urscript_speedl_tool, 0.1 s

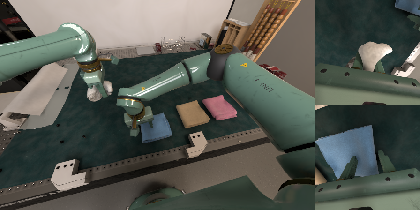R -62 459 247, 14 99 3, -96 14 -25, 54. L -236 325 348, 0 100 0, 26 0 -97, 18. Base. Camera 1289, 0 76 65, 100 0 0

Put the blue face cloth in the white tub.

speedl(in_tool([-0.001, 0.004, 0.027, 0.00, 0.00, 0.00]), a=5) # right
rq_move(129) # right
speedl(in_tool([0.000, 0.000, 0.000, 0.00, 0.00, 0.00]), a=5) # left
rq_move(225) # left
set_base([0.000, 0.000, 0.00])
